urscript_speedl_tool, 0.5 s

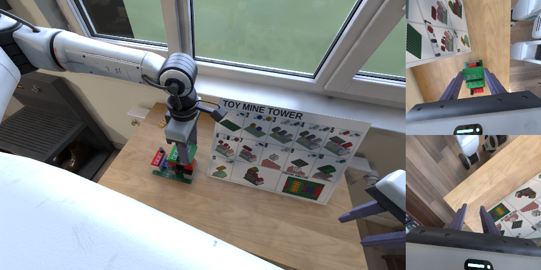R 345 413 55, 0 100 0, -46 0 89, 40. L -42 425 269, 1 100 0, -28 1 -96, 63. Base. Head 22 52. Camera 589, 0 79 61, 100 0 0

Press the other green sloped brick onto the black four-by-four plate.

speedl(in_tool([0.000, 0.000, 0.000, 0.00, 0.00, 0.00]), a=5) # right
rq_move(174) # right
speedl(in_tool([-0.033, -0.010, 0.003, 0.00, 0.01, -0.02]), a=5) # left
rq_move(154) # left
set_base([0.000, 0.000, 0.000])
set_head([0.00, 0.00])
